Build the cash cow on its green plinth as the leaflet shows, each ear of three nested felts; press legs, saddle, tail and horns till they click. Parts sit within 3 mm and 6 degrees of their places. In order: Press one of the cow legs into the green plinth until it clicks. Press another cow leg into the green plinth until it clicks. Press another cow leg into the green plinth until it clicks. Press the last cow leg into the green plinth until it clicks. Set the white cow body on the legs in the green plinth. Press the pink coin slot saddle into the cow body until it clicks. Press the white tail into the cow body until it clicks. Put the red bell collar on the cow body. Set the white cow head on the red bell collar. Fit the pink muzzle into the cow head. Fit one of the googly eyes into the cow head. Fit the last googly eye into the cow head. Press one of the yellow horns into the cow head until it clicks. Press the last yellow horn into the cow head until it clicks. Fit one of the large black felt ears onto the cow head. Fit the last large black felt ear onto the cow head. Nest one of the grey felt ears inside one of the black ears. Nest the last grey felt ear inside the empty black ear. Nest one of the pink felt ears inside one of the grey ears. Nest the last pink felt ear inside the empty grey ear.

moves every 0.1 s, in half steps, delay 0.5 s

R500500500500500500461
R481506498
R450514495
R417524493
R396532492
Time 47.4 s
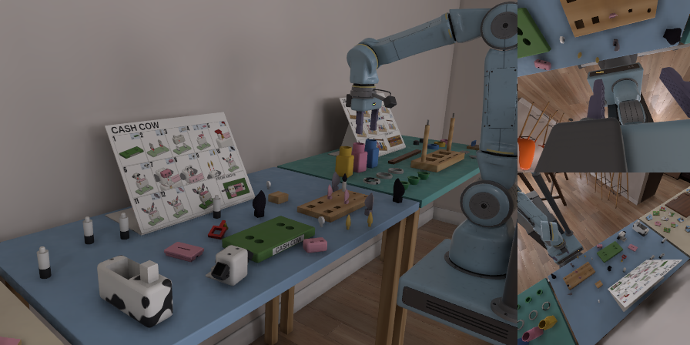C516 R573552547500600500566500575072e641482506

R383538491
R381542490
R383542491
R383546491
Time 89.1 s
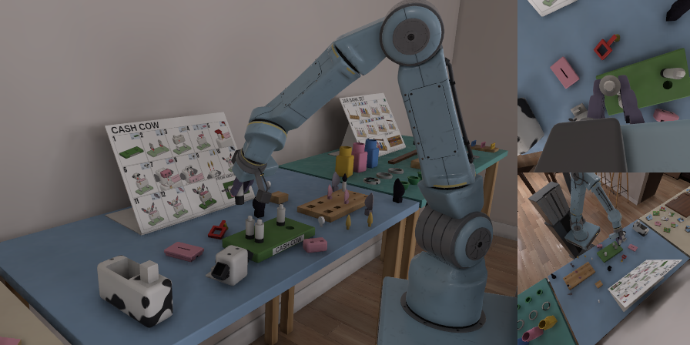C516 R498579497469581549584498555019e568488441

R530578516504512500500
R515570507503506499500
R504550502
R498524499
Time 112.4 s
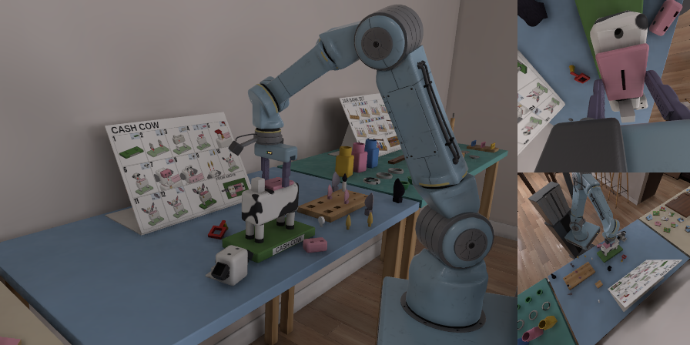C516 R508576506501600501574500432053e559491452

hold
hold
hold
hold
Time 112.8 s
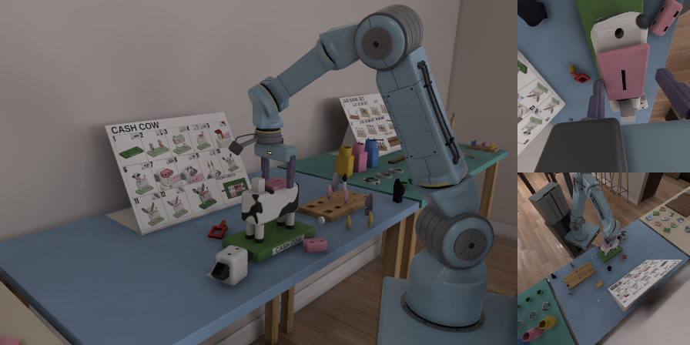C516 R508576506501600501574500432059e559491452

R504480506
R511464518
R537464550
R558474581500500500471
R574484599
R576492603
R578498603
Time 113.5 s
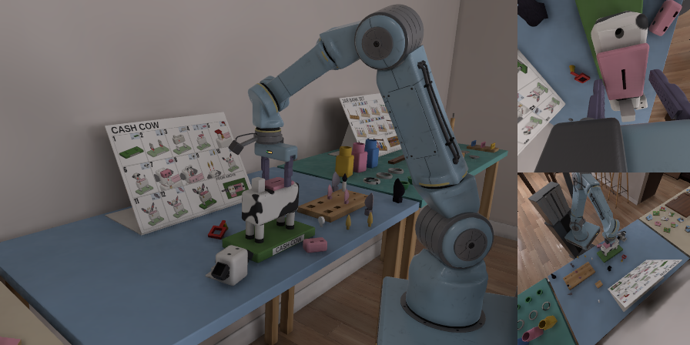C516 R508573507501600501574500432059e561490453

R578500603
R577500605500500500500
R577500605
R576502603
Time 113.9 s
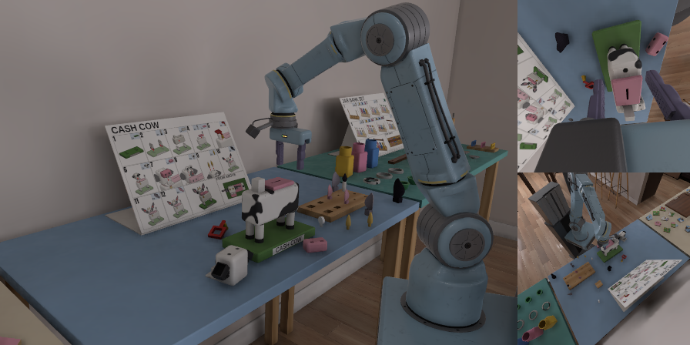C516 R523568527501600501574500432036e563490462

R578502603500500500500
R578502603
R576506603
R574522599
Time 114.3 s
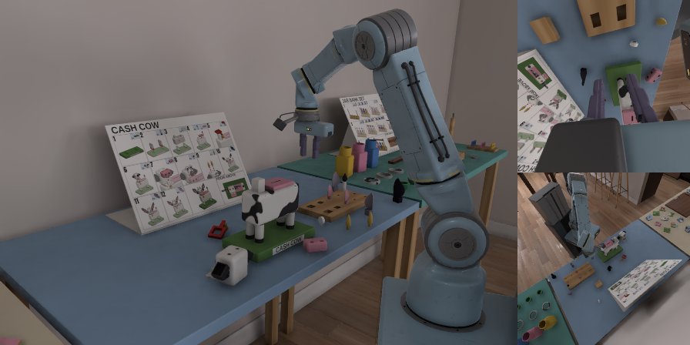C516 R540568550500600500574500432030e561493475

R570546593500498500500
R557572574e501554580
R542590558
R527582538
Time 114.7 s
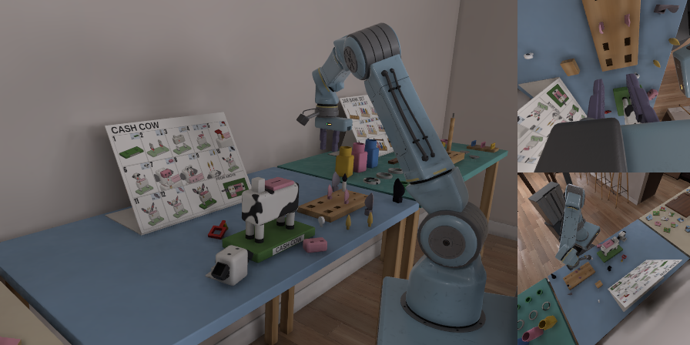C516 R555568570500600500574500433030e561500494

R516560523
R507532510
hold
hold
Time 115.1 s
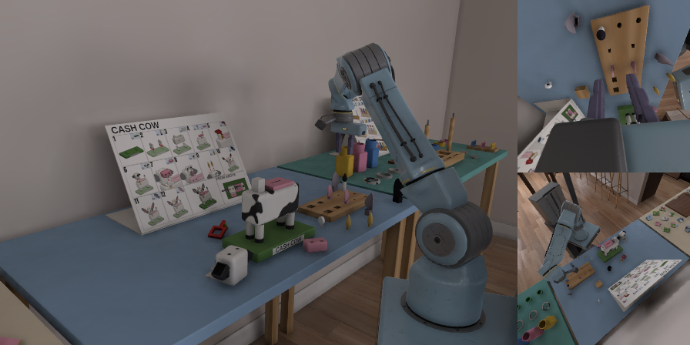C516 R569580589500600499574499433030e563512512

R500500500
hold
hold
hold
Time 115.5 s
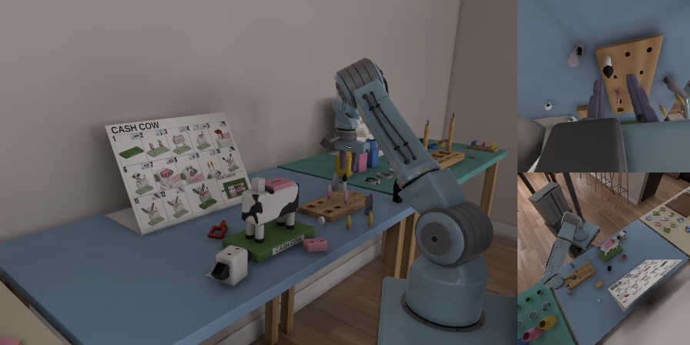C516 R572591593500600500574499433030e563516516

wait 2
R496520500
R491542500
R493554501
R498552499
R503546499
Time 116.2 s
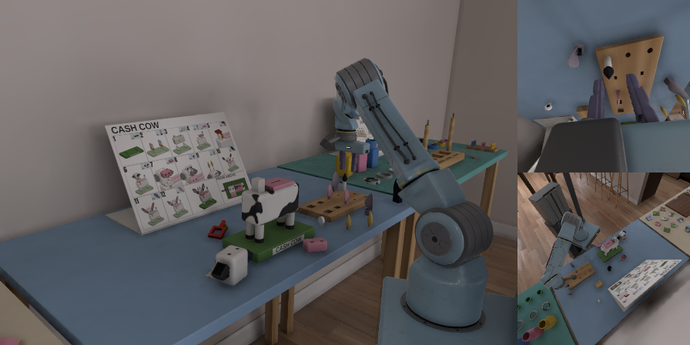C516 R573591593500600500574500433030e563516516

R503536497
R501518498
R500506500
hold
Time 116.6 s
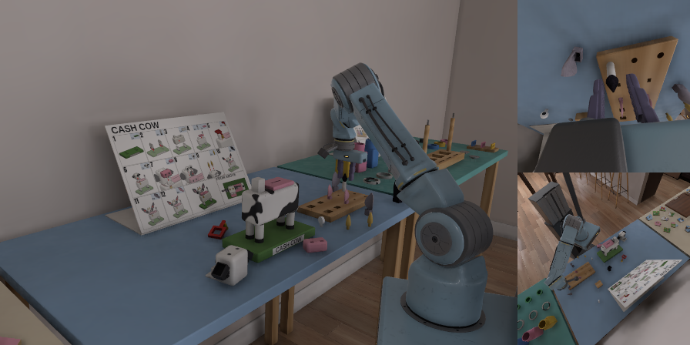C516 R571601593500600500574500433030e560519519

R500500500499500502481
hold
hold
hold
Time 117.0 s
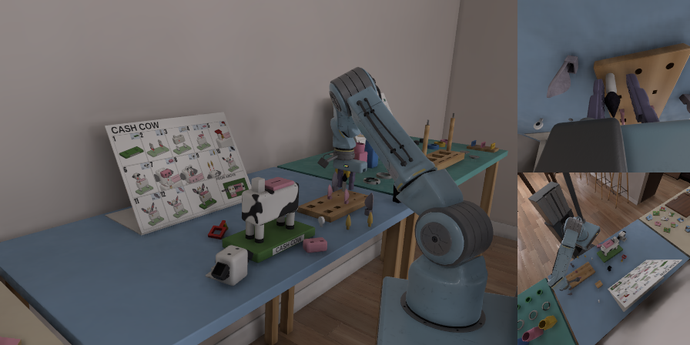C516 R572606593500600500574500433030e560521520

hold
hold
R500500500500500500490
hold
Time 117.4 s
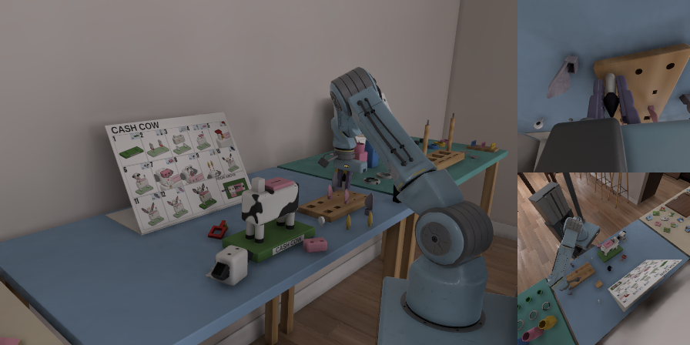C516 R572606593500600499574500433016e560521520

hold
hold
R498468495
R492436488
R477414463
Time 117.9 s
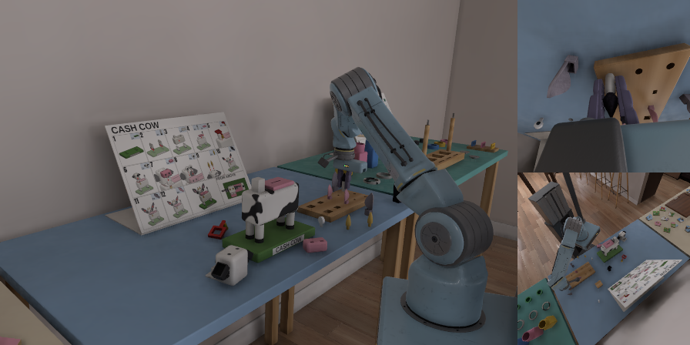C516 R572606593500600499574500433015e560521520

R461410441
R451406425
R450414420
R445424414
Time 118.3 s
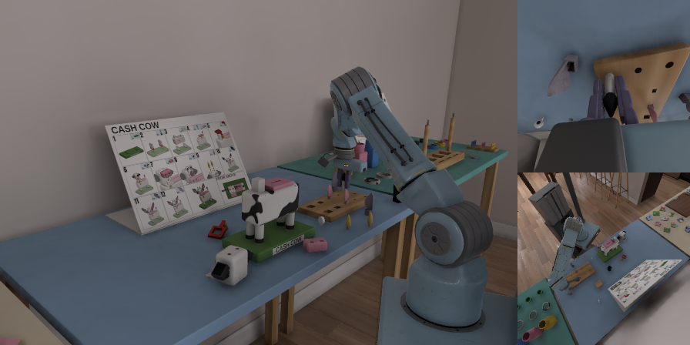C516 R571601592500600500574500433015e561517517

R440432405500502500500
R435448400
R433462395
R429476391e514468412
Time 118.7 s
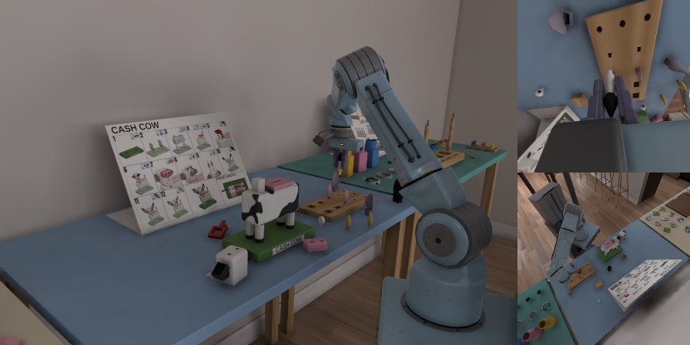C516 R563582579499600500574500433015e560504499

R430488392498500499500
R429498391
R429506389
R430512394
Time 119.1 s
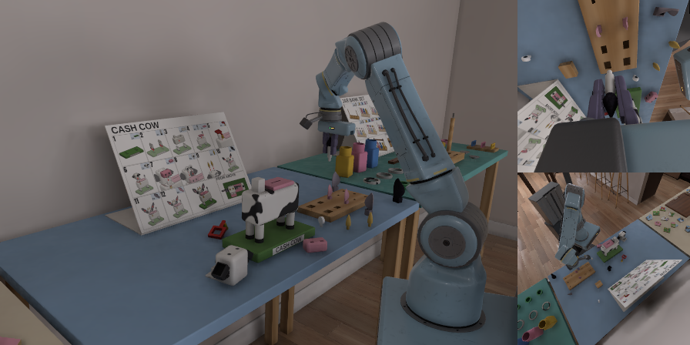C516 R548567555499600500574501432015e563493478

R435512400
R449510420
R462508443
R481504474
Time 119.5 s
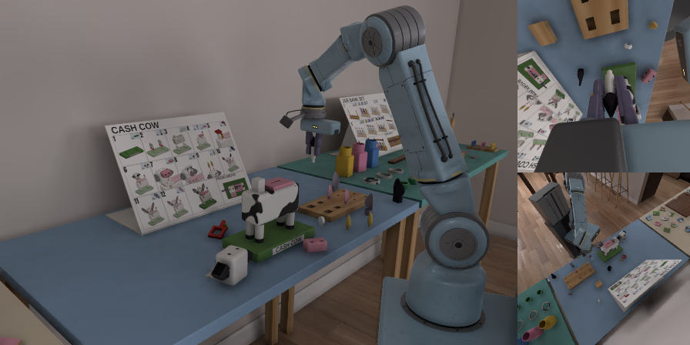C516 R532566531500600500574500432015e567488463

R495502491
R500500500
hold
hold
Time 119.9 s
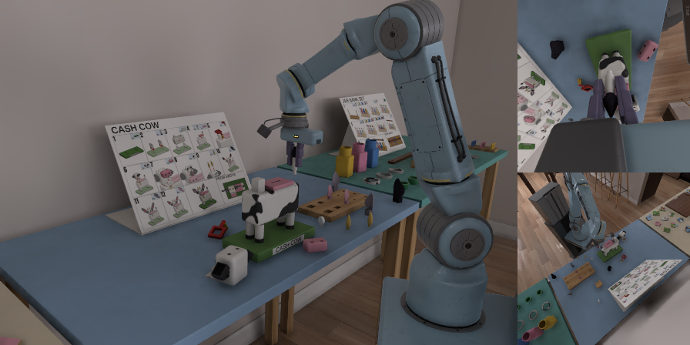C516 R522569515500600500574500432015e570487456

hold
hold
hold
hold
R501506498501500503500
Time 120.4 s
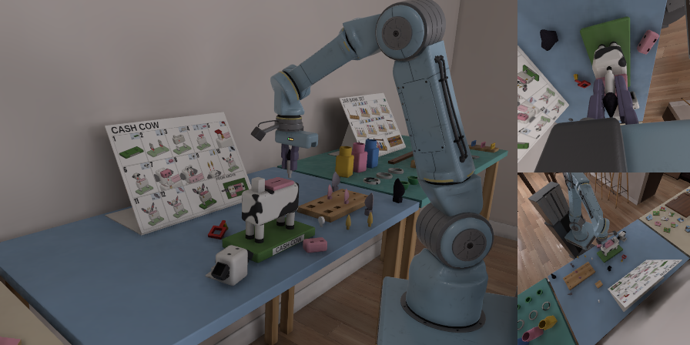C516 R520569512500600500574500432015e570487456

R501512498502500505500
R500512500
R500510500
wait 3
R500508500
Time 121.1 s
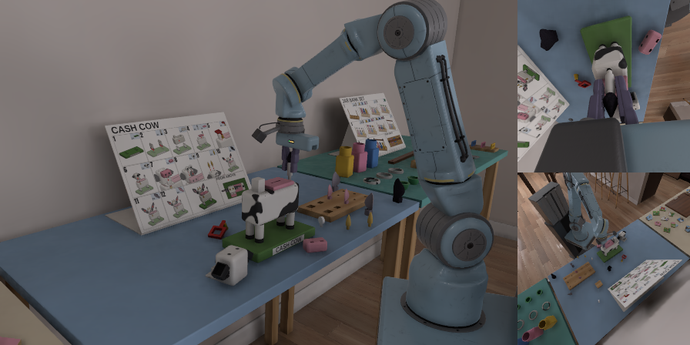C516 R520571512497600500574502432015e570487456

R500516500
R500516500
R500510500
R500508500
hold
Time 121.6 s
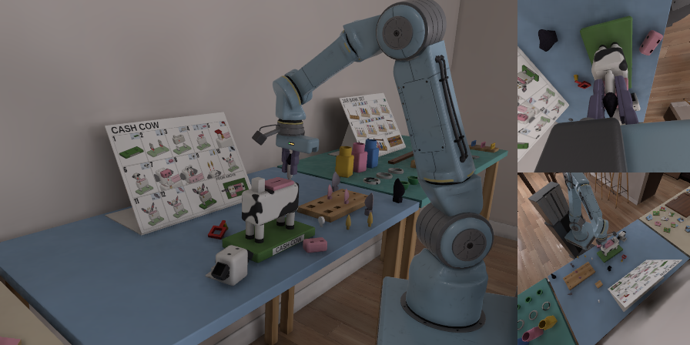C516 R520573512497600500574502432015e570487456

hold
R500502500
R500500500
R500498500
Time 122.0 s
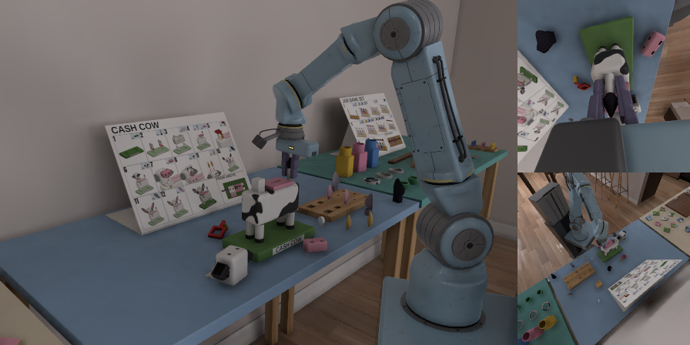C516 R520574512497600500574502432015e568487456

R500498500500500500514
R500498500500500500507
hold
R500500500
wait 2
R500488500
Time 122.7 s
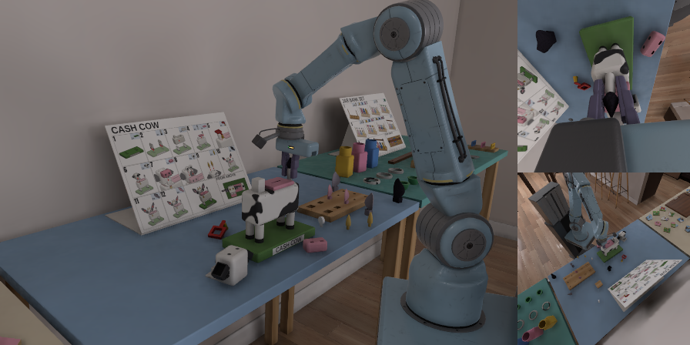C516 R520574512497600500574502432025e569487456

R500474500
R500468500
R500468500
R502468501
R502468501
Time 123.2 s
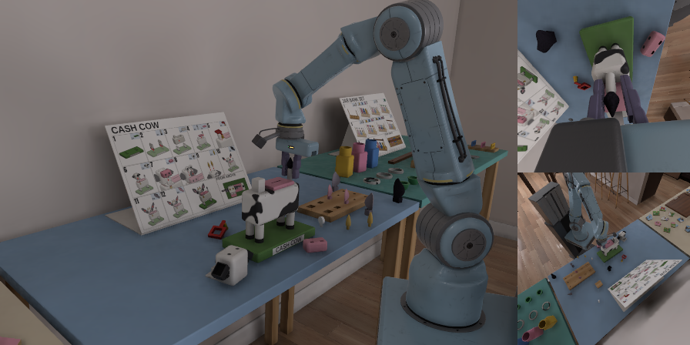C516 R520573512497600500574502432022e569487456

R500468500
R496466498
R479464497503496499500
R458464496506490496500
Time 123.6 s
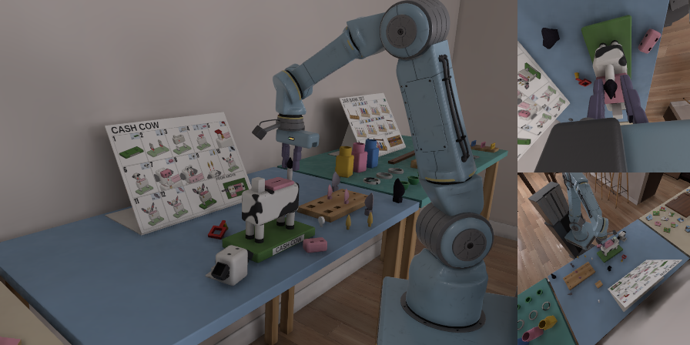C516 R520566512497600500574502432022e573486456

R425476490509482495500
R400490488510478493527
R383498487510474492500
R380504488511472490500
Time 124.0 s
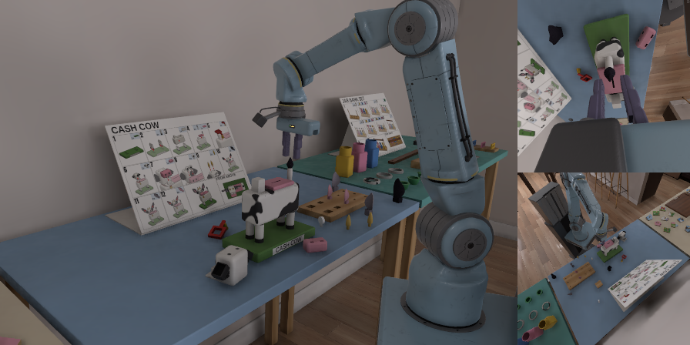C516 R520559512497600501574502433022e575485455

R385520487510474492500
R393546489510476493500e405558492
R425580492509482495500
R456608495505490498500
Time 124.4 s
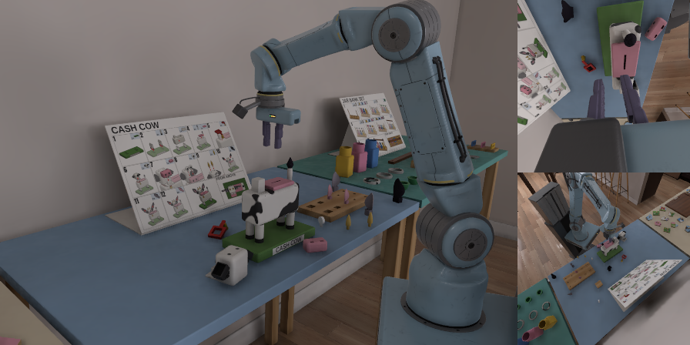C516 R502554510501600507583503444025e559491453

R478620499503494499500
R486626498
R490624498500498500500
R491612500500498500500
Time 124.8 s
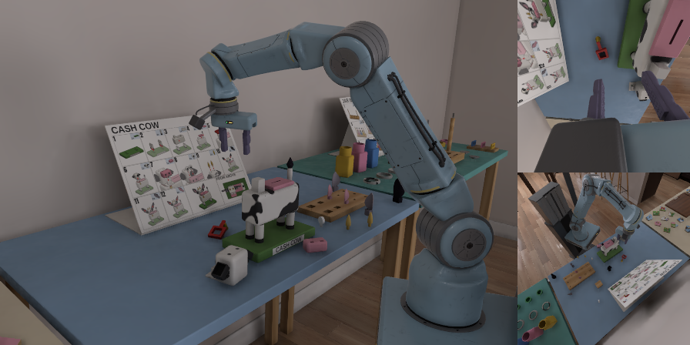C516 R476564507506599516592500462049e539503452

R494588499502498501500
R496562498
R498528499
R499508502
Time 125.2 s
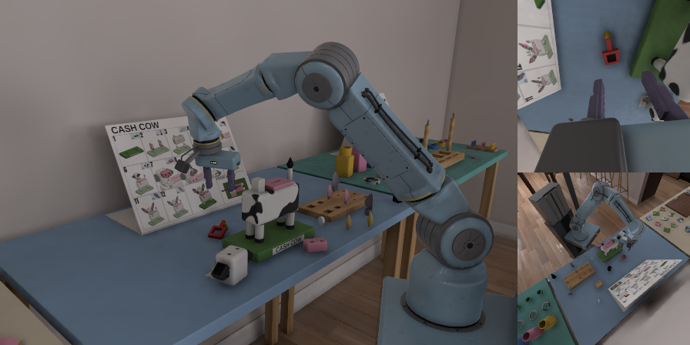C516 R472588507507598517594500465049e529511452

R500500500
hold
hold
hold
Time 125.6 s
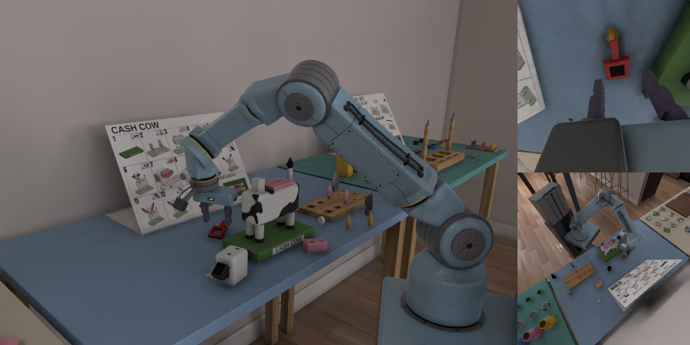C516 R471605507506598518594500466049e523517452

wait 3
R501518503498500499500
R505534504
R505526502
hold
R503500499
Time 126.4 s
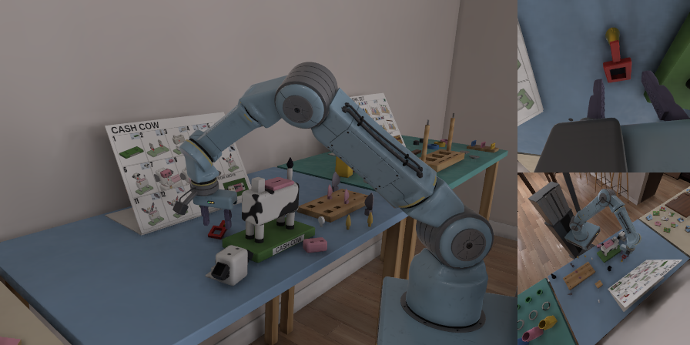C516 R471605507506598518594500466049e524517452

R501500498500500500482
R500500500
hold
hold
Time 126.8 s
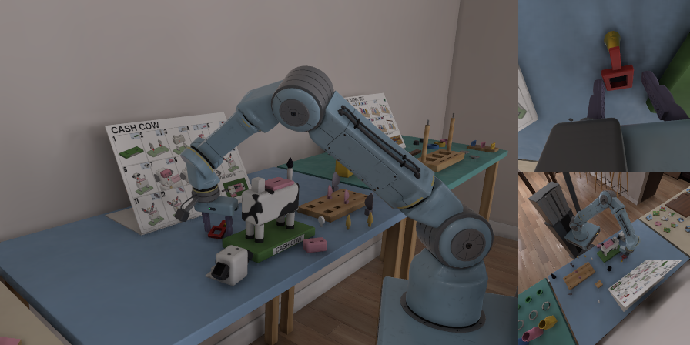C516 R472610507507598517594500466049e522519453

hold
hold
R500500500500500500490
hold
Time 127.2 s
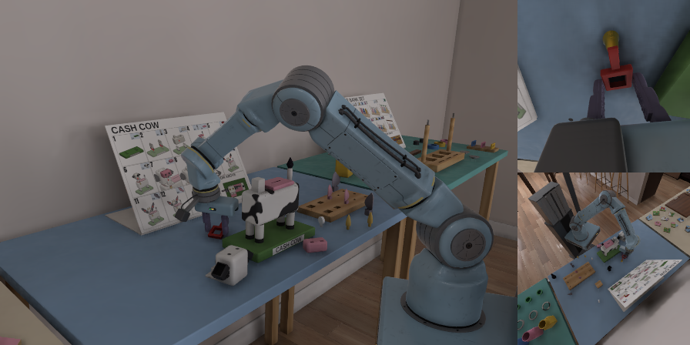C516 R472610507507598517594500466037e522519453

hold
hold
hold
R500466500
R500430500
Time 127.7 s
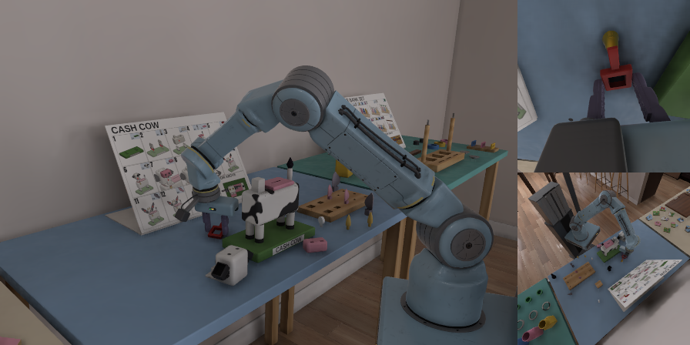C516 R472610507507598517594500466037e522519453

R500398500
R500382500
R500370500
R502372501
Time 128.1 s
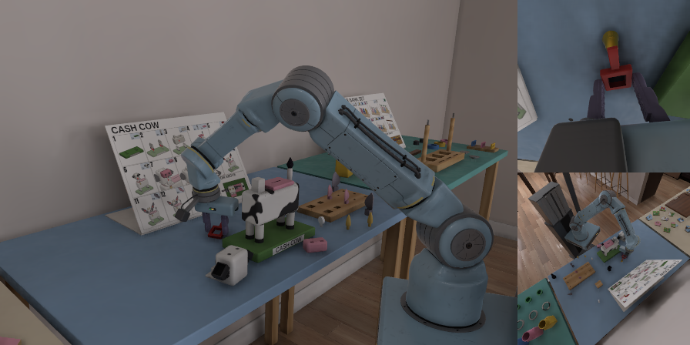C516 R472607507507598517594500466037e523518453

R504374500500506500500
R511380496500518504500
R522418490500538511500
R535456485500558515500
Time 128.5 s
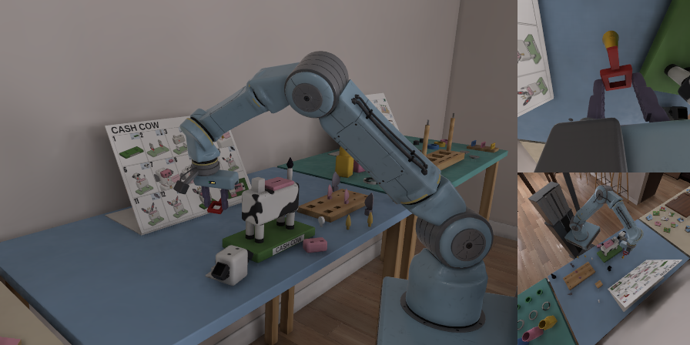C516 R472586507506598517594500466037e532509452

R541482483499566517500
R541494483499566517500
R539498482497566516500
R540500481497568516500
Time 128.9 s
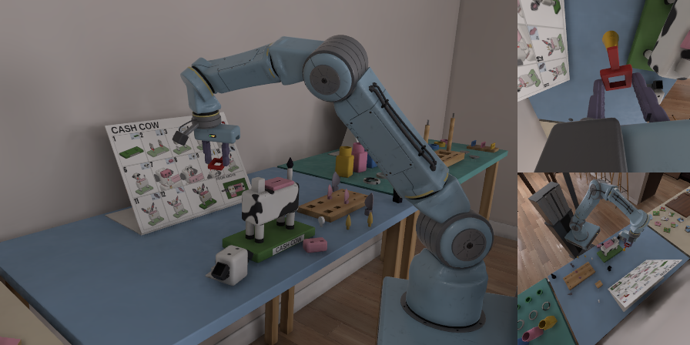C516 R474560506505598517590502457037e539503452

R541500483497568516500e534484465
R541500483497566516500
R541500481495568515500
R541500481495568515500
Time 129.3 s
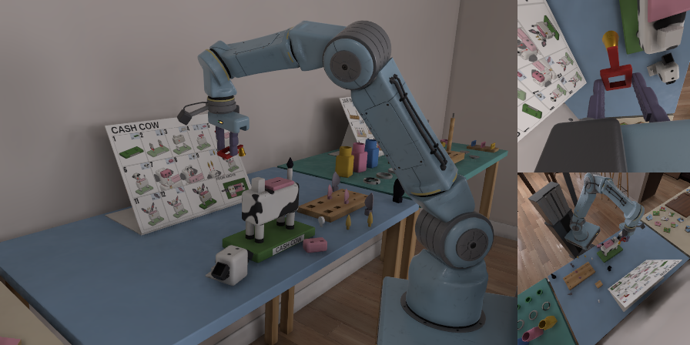C516 R482556503500599514558512419037e548497445

R541500483493568515500
R541500481493568516500
R541502483493566516500
R538506484493562515500
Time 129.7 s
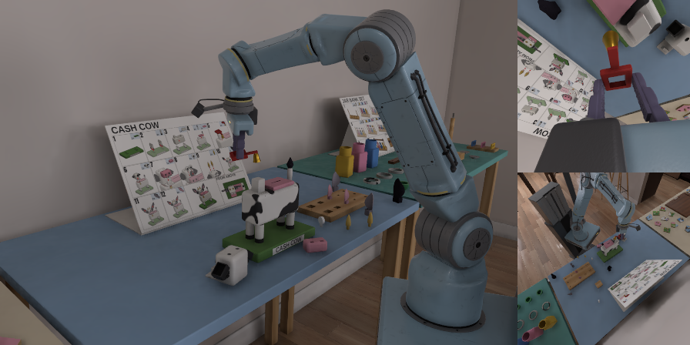C516 R493556498494599513502513401037e555493438

R526522490496546509500
R514538493498526505500
R505542498499512502500
R500536500
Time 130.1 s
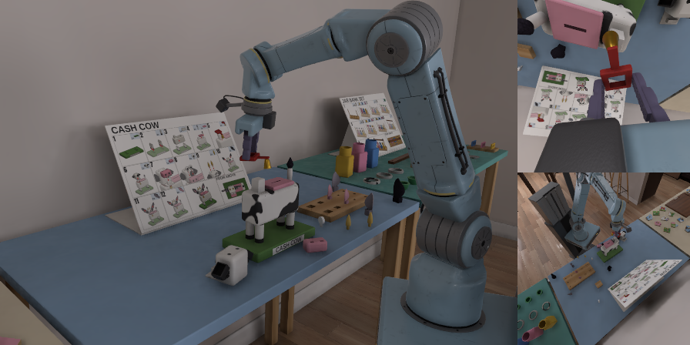C516 R502556495489599512452505413037e563491431

R497520501
R499506502
hold
hold
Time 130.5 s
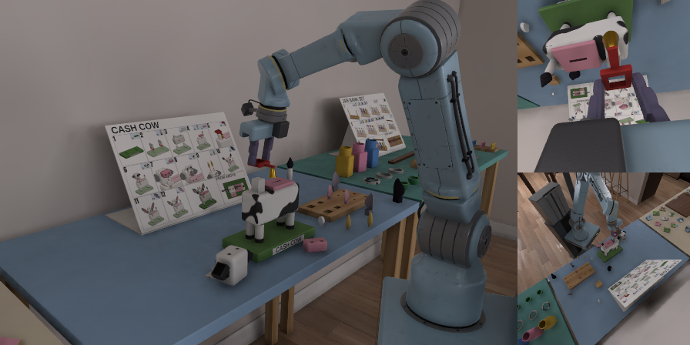C516 R505562493487598513433500426037e563493426

hold
hold
hold
hold
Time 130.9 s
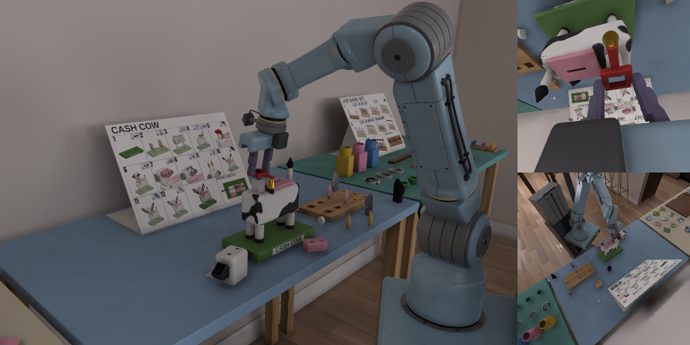C516 R505565493487598513432500427037e561493426

hold
R500506500
R500514500497502501500
R498514499
R499508502
R500504500
hold
R500500500
hold
